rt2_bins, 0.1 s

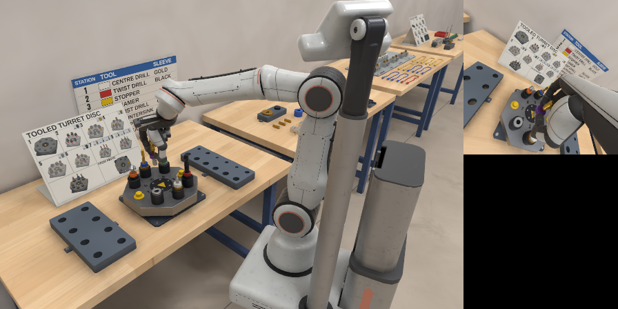R 566 -18 240, -1 -2 -100, 90 -43 0, 9, tips 25 47 153, 26 89 155, 9 64 89, -14 61 79, -31 59 72. Base. Camera -132 803 855, 39 -78 -50, -89 -45 1

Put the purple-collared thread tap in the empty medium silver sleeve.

0 128 129 113 128 128 128 255 128 128 128 128 128 128 128 128 128 128 128 128 128 128 128 128 128 128
